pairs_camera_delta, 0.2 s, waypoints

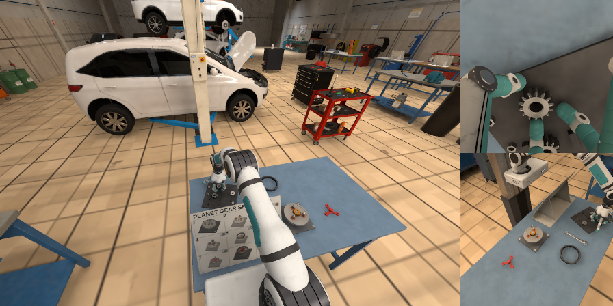R -76 233 1078, 0 78 63, 13 62 -77, 50, tips 0 -33 147, 113 -37 129, 20 27 147, -19 27 147, -108 -35 133. Base. Camera 883, 0 -78 -63

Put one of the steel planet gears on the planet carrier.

position x=+0 y=+0 z=+0 rotation rx=+0.1 ry=+0.0 rz=+0.0 grip=-9 thumb thumb_x=+0 thumb_y=+5 thumb_z=+0 index index_x=-1 index_y=+0 index_z=+0 middle middle_x=-3 middle_y=-4 middle_z=+0 ring ring_x=+3 ring_y=-5 ring_z=+0 little little_x=-4 little_y=-1 little_z=-4 | base forward=+0 left=+0 turn_left=+0.0
